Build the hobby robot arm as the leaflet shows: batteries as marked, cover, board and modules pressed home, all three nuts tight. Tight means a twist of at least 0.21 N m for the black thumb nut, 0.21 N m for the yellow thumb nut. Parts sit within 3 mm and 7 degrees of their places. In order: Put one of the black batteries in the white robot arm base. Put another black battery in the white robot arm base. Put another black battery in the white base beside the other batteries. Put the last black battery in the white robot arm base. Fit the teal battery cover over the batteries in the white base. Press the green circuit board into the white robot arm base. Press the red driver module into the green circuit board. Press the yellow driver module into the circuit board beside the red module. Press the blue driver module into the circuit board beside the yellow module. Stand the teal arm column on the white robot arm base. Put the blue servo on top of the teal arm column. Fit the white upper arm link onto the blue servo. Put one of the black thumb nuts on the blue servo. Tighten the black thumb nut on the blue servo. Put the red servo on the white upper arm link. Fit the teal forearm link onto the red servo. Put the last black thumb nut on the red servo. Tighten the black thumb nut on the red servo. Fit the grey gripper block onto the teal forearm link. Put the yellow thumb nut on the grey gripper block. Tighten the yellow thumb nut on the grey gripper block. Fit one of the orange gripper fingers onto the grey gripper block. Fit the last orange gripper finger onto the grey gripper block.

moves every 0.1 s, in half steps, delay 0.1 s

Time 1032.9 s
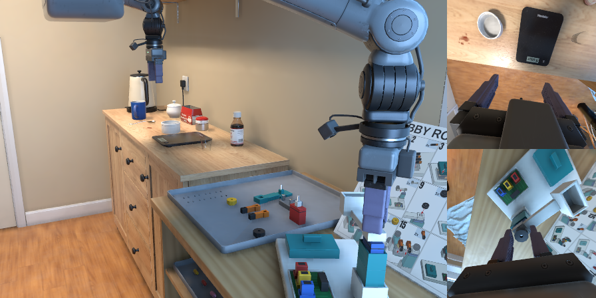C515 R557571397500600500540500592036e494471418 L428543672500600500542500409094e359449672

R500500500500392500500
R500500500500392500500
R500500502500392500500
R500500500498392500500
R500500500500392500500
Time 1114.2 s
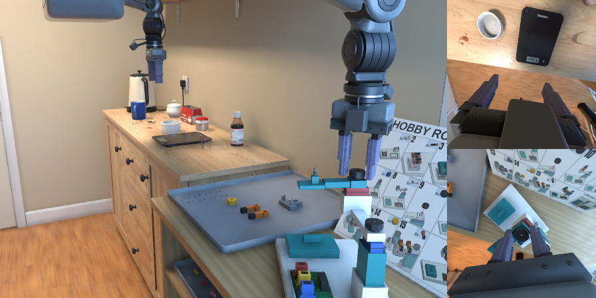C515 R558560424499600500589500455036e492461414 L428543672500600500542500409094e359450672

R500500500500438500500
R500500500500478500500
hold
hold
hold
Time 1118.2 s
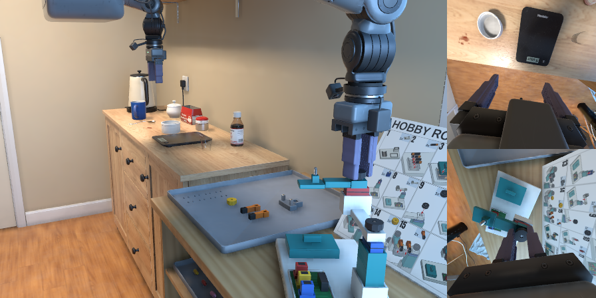C515 R558560424500600499586500550025e491464413 L428543672500600500542500409094e359450672

R500500502500500500511
hold
hold
hold
R500500500502492500500
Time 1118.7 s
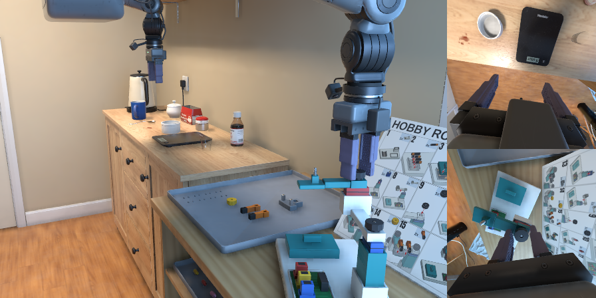C515 R558560424500600499586500550036e491464413 L428543672500600500542500409094e359450672

R500500500500454500500
R500500498500414500500
R500500500500396502500
R500500500500392500500
R500500502500392500500
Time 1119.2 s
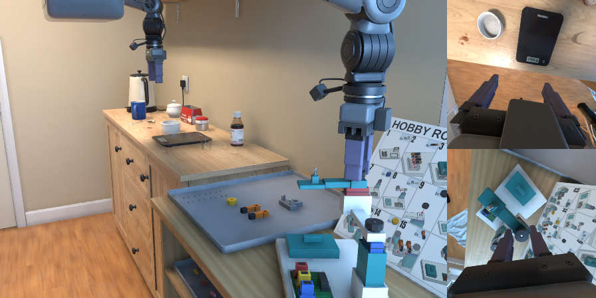C515 R558560424500600500548500588036e491464413 L428543672500600500542500409094e359450672

R500500498498392500500
R502500500500392500500
R500500500500392500500
R500500500500392500500
R500500500500392500500
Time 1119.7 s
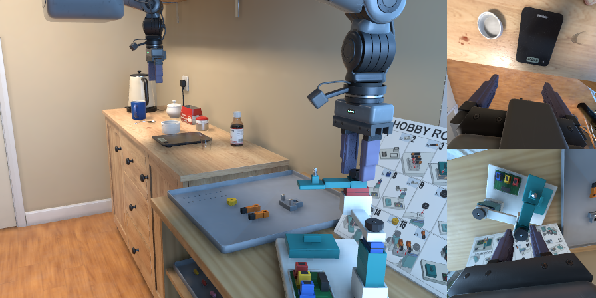C515 R558560424500600500449500586036e491463413 L428543672500600500542500409094e359450672

R500500500500394500500
R500500500500392500500
R500500500500392500500
R500500500500394500500
R500500500500392498500
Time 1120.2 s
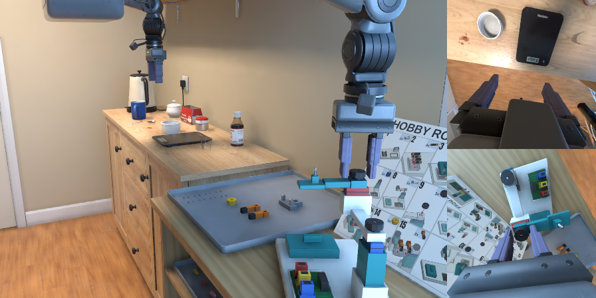C515 R558560424500600501400500500036e491463413 L428543672500600500542500409094e359450672

R500500500500392498500e504490499
R498500500498392500500
R502498501500392500500
R500502500500392500500
R500500500500394500500
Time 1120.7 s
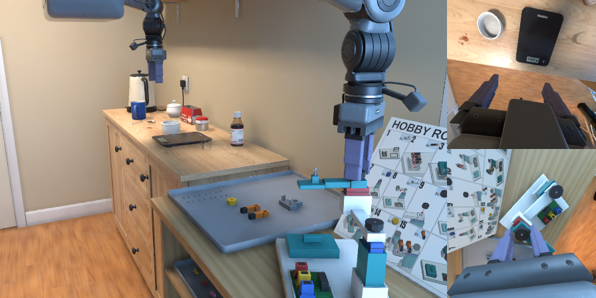C515 R558560424500600500449500414036e492461414 L428543672500600500542500409094e359450672

R500500500500392500500
R500500498500392500500
R500500498500392500500
R500500500500392500500
R500500500500392500500
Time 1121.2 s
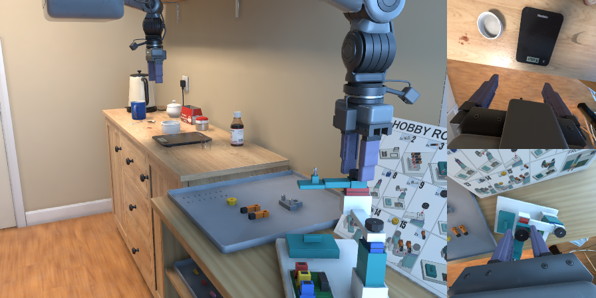C515 R558560424500600500547500412036e492461414 L428543672500600500542500409094e359450672

R500500500500392500500
R500500500500392500500
R500500500500400500464
R500500500500440500500
R500500500500480500500
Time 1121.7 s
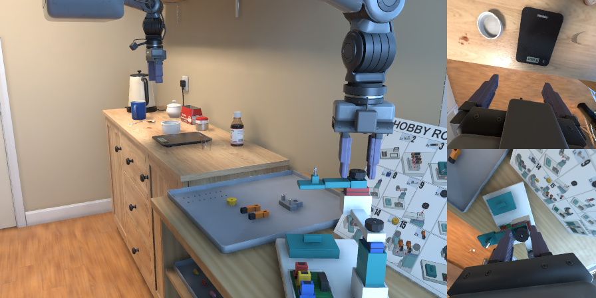C515 R558560424500600500600500493036e492460414 L428543672500600500542500409094e359450672

hold
hold
hold
R500500500500508500500
R500500500500548500500
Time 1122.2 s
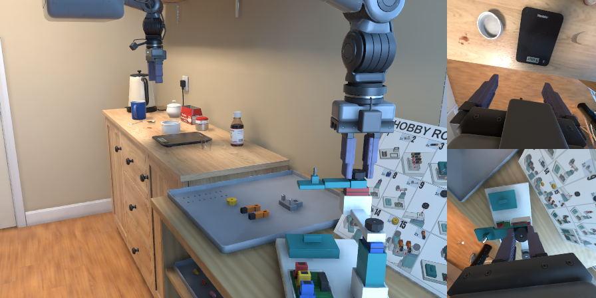C515 R558560424500600500600500502027e492460414 L428543672500600500542500409094e359449672

R500500500500592500500
R500500500500612500500
R498500500500614500500
R498500500500614500500
R498500500500614502500e500496502
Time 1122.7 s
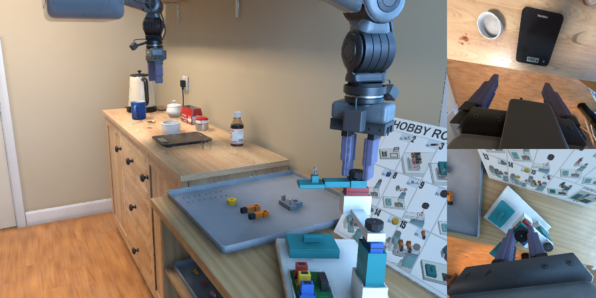C515 R558560424500600500571500430027e492461414 L428543672500600500542500409094e359450671

R498500500502614501500
R498500500502614501500
R499500502500614502500
R499500502500614502500
R499500502502614501500
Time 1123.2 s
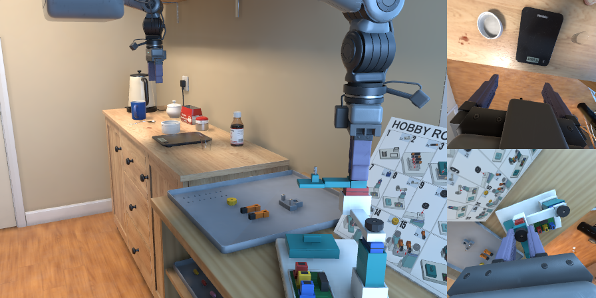C515 R558560423501600500471500404027e492461413 L428543672500600500542500409094e359449672

R499500502502616501500
R499500504502616500500
R499500504502614500500
R499500504502614500500
R501500504502610501500
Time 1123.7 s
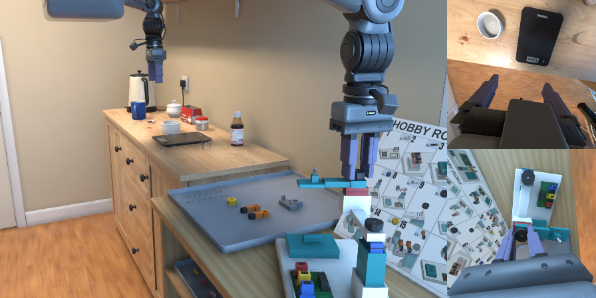C515 R558560423501600499401501483027e491462413 L428543672500600500542500409094e359449672

R501500504504586501500
R501500504502562500500
R501500504502552500500
R501500504502550500500
R500500502502550500500
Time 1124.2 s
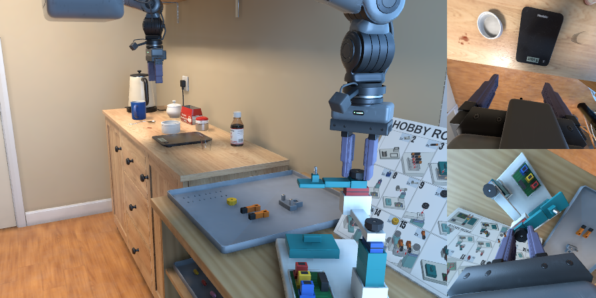C515 R558560423500600499417501556027e491463413 L428543672500600500542500409094e359449672

R500500502502550500500
R500500502502548500500e502494500
R500500502502548500500
R500500502502550500500
R499500502502550500500
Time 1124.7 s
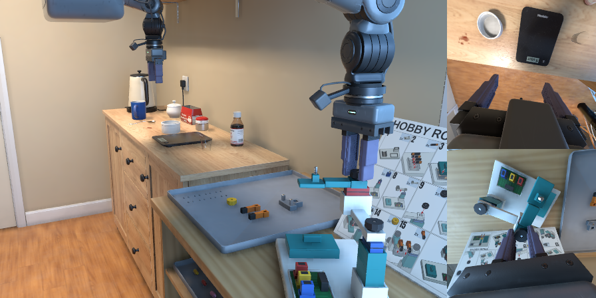C515 R558560423501600499452501587027e491463413 L428543672500600500542500409094e359450672

R499500502502550501500
R499500502502548501500
R499500502502538500500
R499500502502524500500
R500500502502518501500
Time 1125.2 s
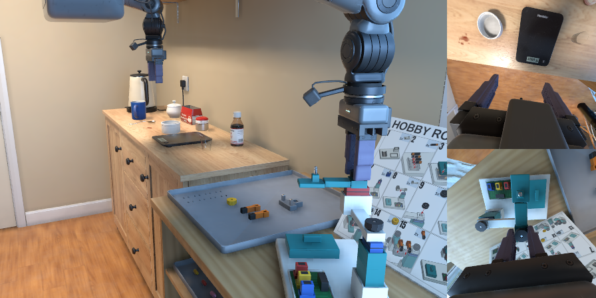C515 R558560424501600499492501600027e491463413 L428543672500600500542500409094e359450671

R500500502502518501500
R500500502502520500500
R498500500502520500500
R498500500502518500500
R500500502500518500500
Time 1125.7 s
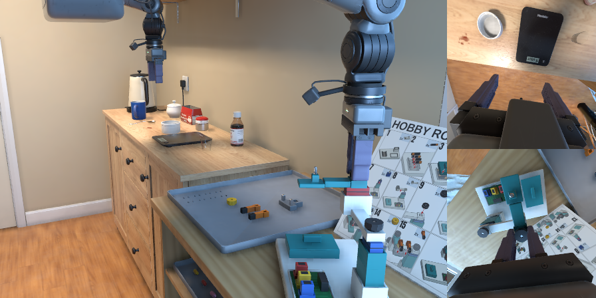C515 R558560424500600499509501600026e491463413 L428543672500600500542500409094e359450672

R500500502500518500500
R500500500502518500500
R500500500502516500500
R500500500500518502500
R500500502500532502500
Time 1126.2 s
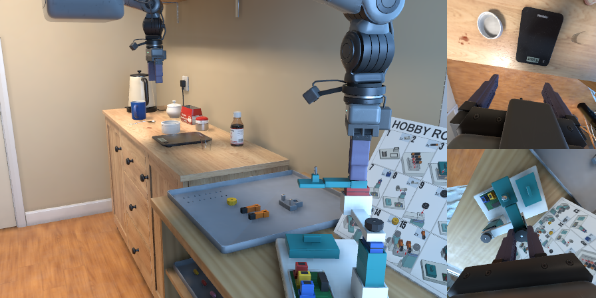C515 R558560424501600500524500597025e491463413 L428543672500600500542500409094e359450672

R500500500500544500500
R500500500500494500500
hold
hold
hold
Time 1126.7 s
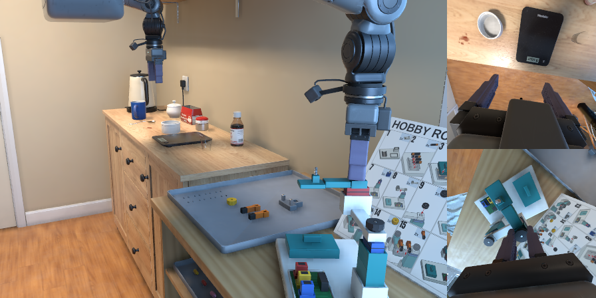C515 R558560424499600499533501594025e491464414 L428543672500600500542500409094e359450672

hold
R502500500500512498500
R502500500500528498500
R500500500500536500500
R498500500500536500500
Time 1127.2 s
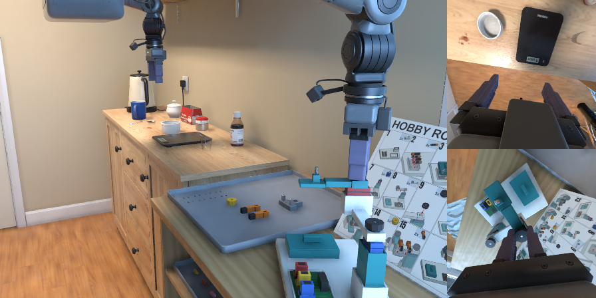C515 R558560424500600499545501590025e491464414 L428543672500600500542500409094e359450672

R498500500500524500500
hold
hold
R498500500500498502500
R498500500500494502510
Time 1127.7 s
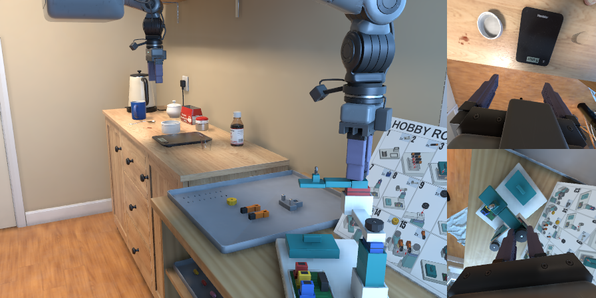C515 R558560424500600499555501584025e491464413 L428543672500600500542500409094e359450672

R500500500500496500509
hold
R500500500500500500500
hold
hold
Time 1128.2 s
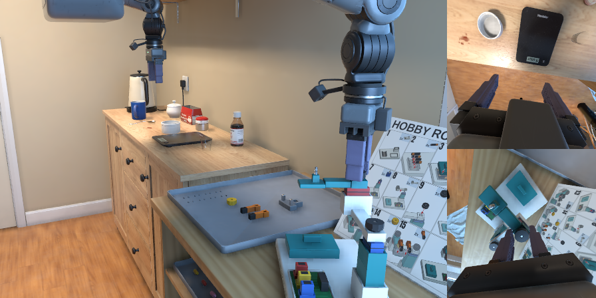C515 R558560424500600499553501585034e491464413 L428543672500600500542500409094e359450672

hold
hold
R500478500
R500458502500496500500
R499458513500478500500
R494472528500460502508
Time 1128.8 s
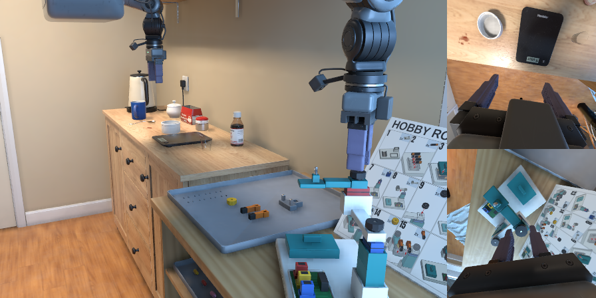C515 R558554424500600499550501587034e490462413 L428543672500600500542500409094e359450672

R494488543500442500500
R494500551500428500500
R492508553500424502500
R493512555500422502500
R493522555500422500500
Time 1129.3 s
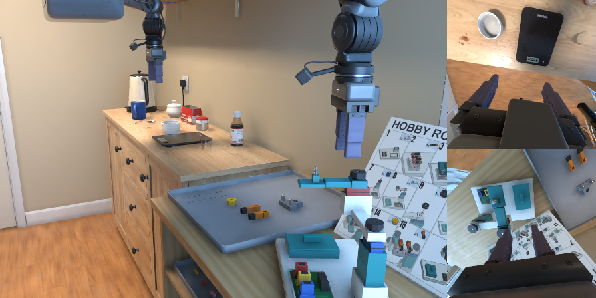C515 R556553437500600500490500599042e491462413 L428543672500600500542500409094e359450672

R493534555502422500500
R492538553502424501500
R492538553500422500500
R493538555500422500500e520516522
R493538555500422500500e520518524
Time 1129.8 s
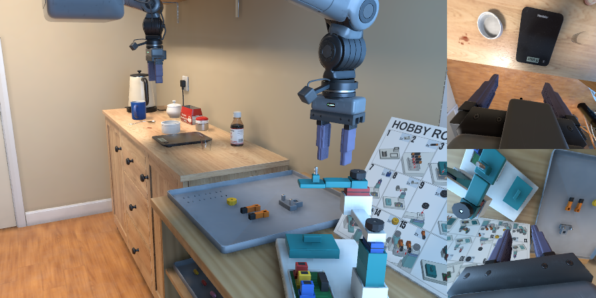C515 R554562452500600500424500565042e495468417 L428543672500600500542500409094e359450672

R495536555500422500500
R490538554500422500500
R492536553500422500500
R492536553500424500500
R493538555500424500500
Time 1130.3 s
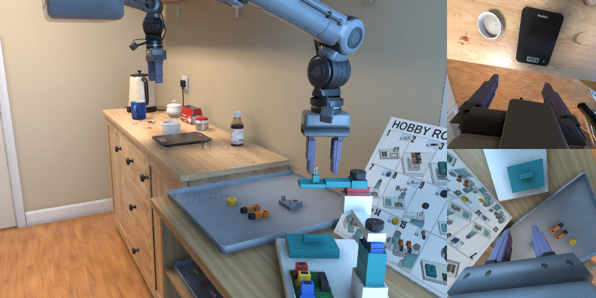C515 R552573467499600500400499496042e500474425 L428543672500600500542500409094e359450672

R492538553500422500500
R493538555502422500500
R493536555502422500500
R492538553500422500500
R492538553500422498500
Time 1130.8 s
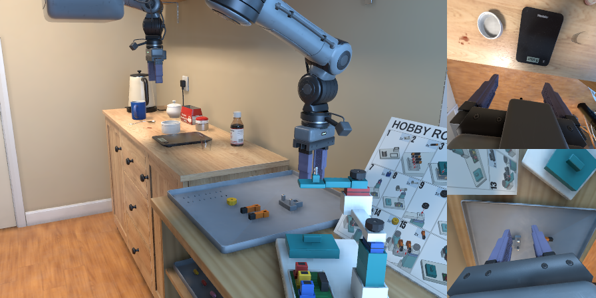C515 R550583482499600500430499429042e505481434 L428543672500600500542500409094e359450672

R493536555500422498500
R493536555500422500500e519512547
R492538553500422500500e518510549
R492536553500422500500
R492536551500426500500
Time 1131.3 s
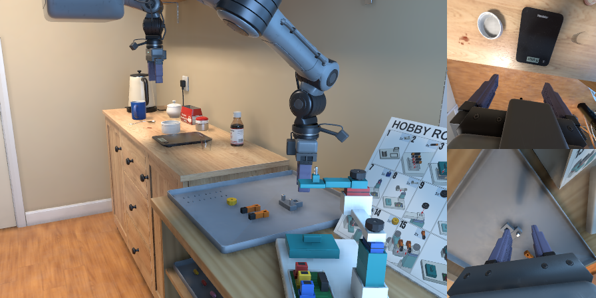C515 R548594497499600499497499400042e510485447 L428543672500600500542500409094e359450672

R495532548502434500500
R496524536502450500500
R497514523500466498500
R498506511500482498500
R499502502500494500500
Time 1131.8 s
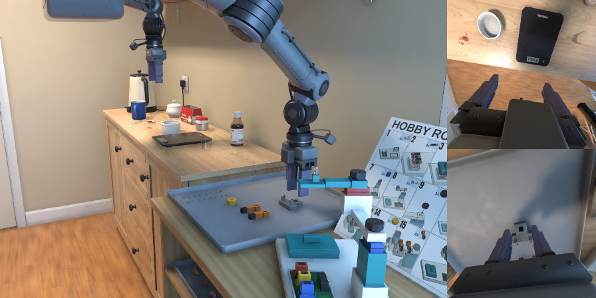C515 R547600507500600499544499410042e512488458 L428543672500600500542500409094e359450672

hold
hold
R500518500500502500500
R500534500502504500500
R498538500
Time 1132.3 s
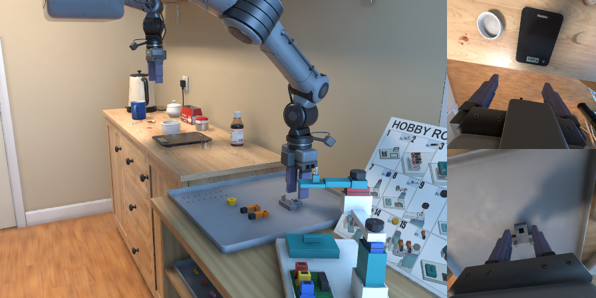C515 R547603507500600500545500411042e512489459 L428543672500600500542500409094e359449672

R500532500
R500520502
R500506500
hold
R500500500500500500460
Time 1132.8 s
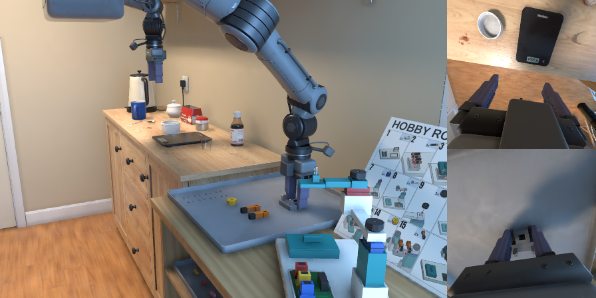C515 R547609507500600500544500410042e511493462 L428543672500600500542500409094e359450672

R500500500500500500460
R500500500500500500460
hold
hold
R500500500500500500468
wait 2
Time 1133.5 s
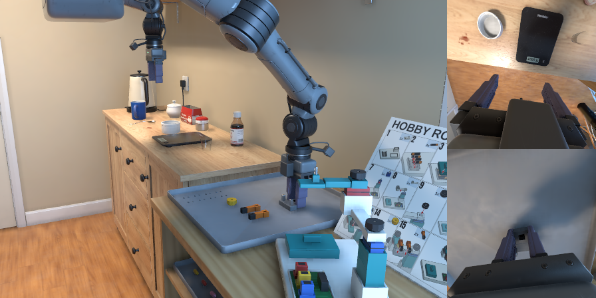C515 R547609507500600500544500410027e511493462 L428543672500600500542500409094e359450672

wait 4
R500480500
R499458496
R501444477500504500500
R497438455500508502500
R494436432499512502500
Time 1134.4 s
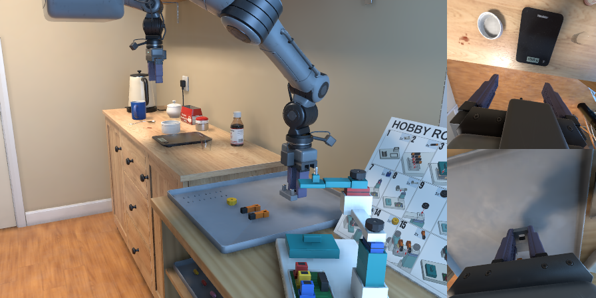C515 R547599504500600500542500409027e512488456 L428543672500600500542500409094e359449672

R494436415498514500500
R493440409500516500500
R492440407500516500500
R494440407500516500500
R495438409498516500500
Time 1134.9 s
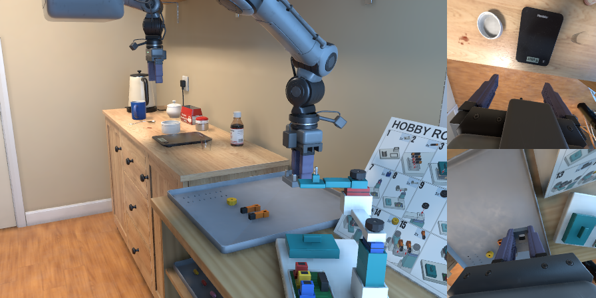C515 R545582480501600500529500404027e506476433 L428543672500600500542500409094e359449671

R493440409498516500500
R493440409500514500500
R492440407500514500500
R494438407498516500500
R495440409500516500500
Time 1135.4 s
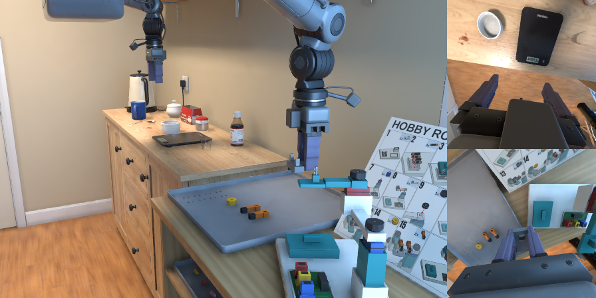C515 R543565455501600499514499401027e494462415 L428543672500600500542500409094e359449672

R494442413500514498500
R494452423498512499500
R495464437500512500500
R495482446500510500500
R496496450500508500500
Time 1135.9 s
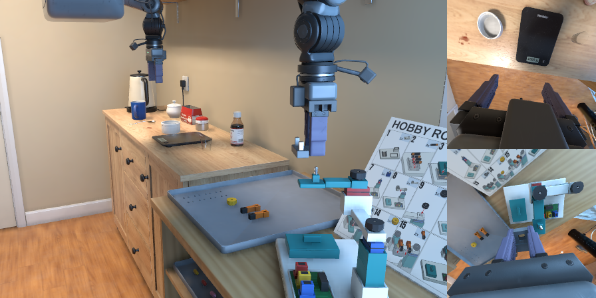C515 R541552434502600498501498400027e481452406 L428543672500600500542500409094e359449672

R497504455500508500500
R499504461500506500500
R499502478500504500500
hold
hold
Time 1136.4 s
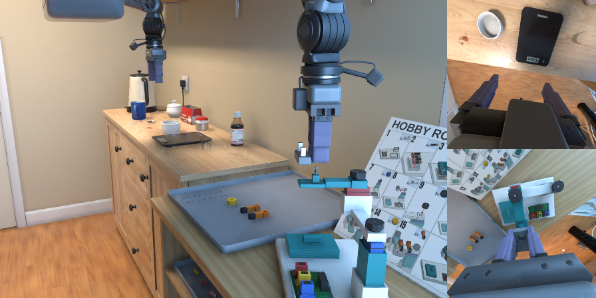C515 R540552425502600498496499400027e478449404 L428543672500600500542500409094e359449672

hold
R498504500
R498510499498498500500
R500512498
R500510500
R500510500
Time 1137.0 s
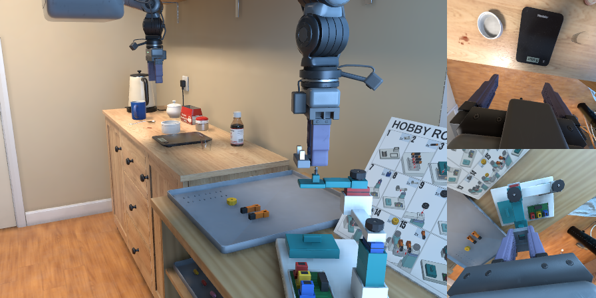C515 R540554424501600497497497400027e478450404 L428543672500600500542500409094e359450672

R500512500
R500512500
R500510500
R500510500
R500512500
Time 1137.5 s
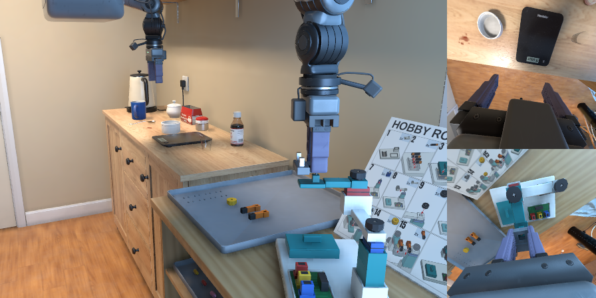C515 R540557424502600497497497400027e479450404 L428543672500600500542500409094e359450672

R500512500
R500510500
R500510500
R500512500
R500512500
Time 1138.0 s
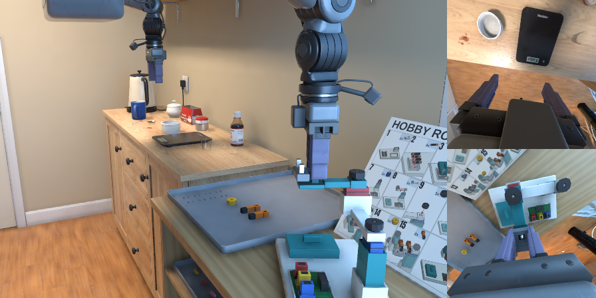C515 R540560424502600497497497400027e480452405 L428543672500600500542500409094e359450672

R500510500
R500506500
hold
hold
R500500500500500500510
R500500500500500500508
